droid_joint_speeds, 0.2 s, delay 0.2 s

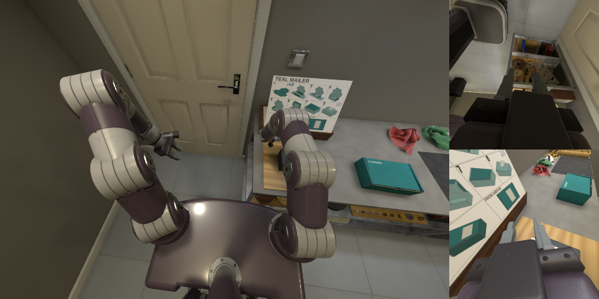R joints -6 54 29 74 81 -63 -34, 575 -335 178, 39 -85 -36, -87 -47 16, 39. L joints 30 26 21 112 39 35 25, 372 276 197, 7 -38 -92, 100 0 8, 40. Torso joints 786. Base. Head 6 58. Camera 12 8 857, 53 5 -85, 10 -99 0

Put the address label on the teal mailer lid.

[-0.18, 0.60, -0.46, -0.48, 0.47, -0.45, -1.66, 0.58, 0.00, 0.00, 0.00, 0.00, 0.00, 0.00, 0.00, 0.58, 0.000, 0.000, 0.000, 0.00, 0.00, 0.00]
